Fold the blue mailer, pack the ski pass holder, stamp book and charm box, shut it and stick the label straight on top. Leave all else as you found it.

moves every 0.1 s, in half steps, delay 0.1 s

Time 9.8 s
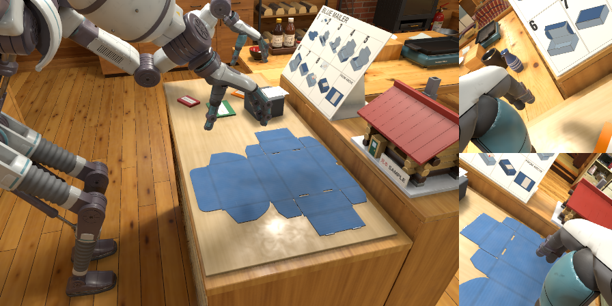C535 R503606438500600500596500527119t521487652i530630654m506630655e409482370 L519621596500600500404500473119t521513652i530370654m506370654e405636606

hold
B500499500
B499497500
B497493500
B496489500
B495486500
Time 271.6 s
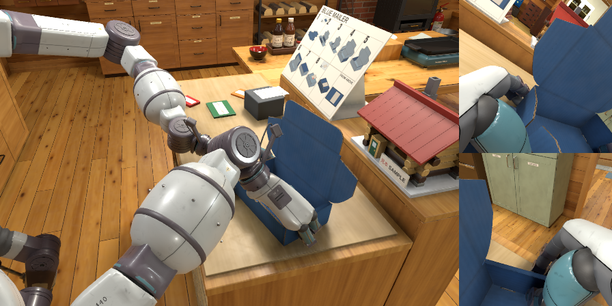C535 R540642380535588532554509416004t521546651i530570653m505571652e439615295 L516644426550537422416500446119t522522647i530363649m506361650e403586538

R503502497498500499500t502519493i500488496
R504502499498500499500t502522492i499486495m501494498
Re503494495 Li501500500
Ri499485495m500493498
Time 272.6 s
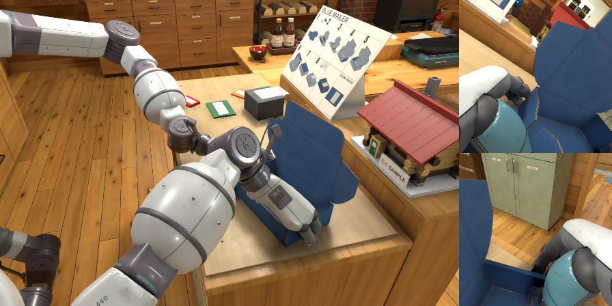C535 R541642379536588530554506416004t521546652i530570653m506571653e440614295 L516644426550537422416500446119t522522647i530362649m506361650e403586538

R500506500499500498500 Li500503501
R500506500497500497500 Lt500494502i499506502m500503500
R500510500495500497500 Lt500489503i499510503m500505501
R501512502493498498500 Lt500484504i499511503m500506501
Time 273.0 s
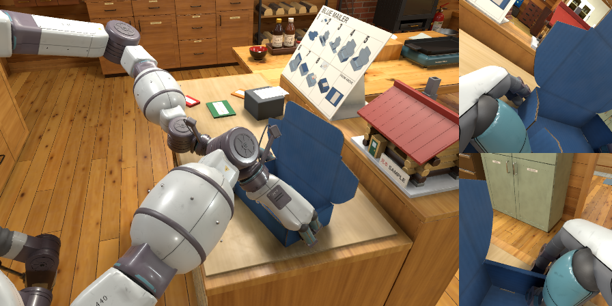C535 R541642379538588529554504416004t522546652i530570653m506571653e440614295 L516644426550537422416500446119t521521647i530364650m506363650e403586538

R501512502491498497500 Lt500485504i500511503
R499512502490500495500 Lm500503501
R499512502489500493500 Lt500487504i500510504
R499512504488500493500 Lt500488503
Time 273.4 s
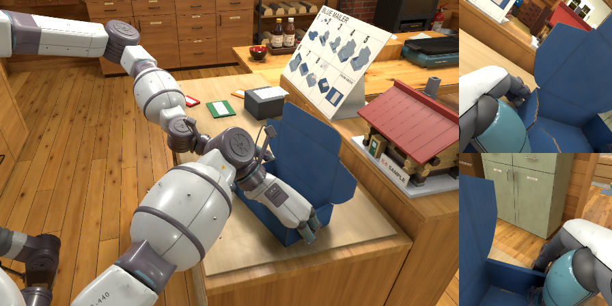C535 R541642379541588524554497416003t522547652i531570653m506570653e440614295 L516644426550537422416500446119t521517649i530366650m506365651e403586538

R501514504488500493500m500493496 Lt500490502i500510503
R501514504488500493500 Lt500493501i500508502m500502500
R501514502488500493500 Lt500498500i501506502m500501500
R501514502488500493500 Lt500500499i501505502m500501500
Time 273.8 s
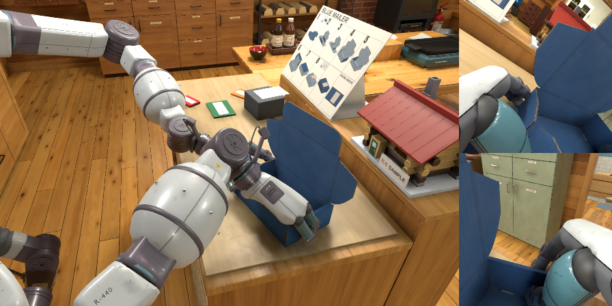C535 R541642380546587515554486417003t522547651i531571654m505570653e441615297 L516644426550537421415500447119t521516649i530364650m506364651e403585538

R501514502488500493500 Lt500501499
R501512502488500493500 Lt500499500i500506502
Lt500495501i500507502m500502500
R502512499 Lt500492503i500508503
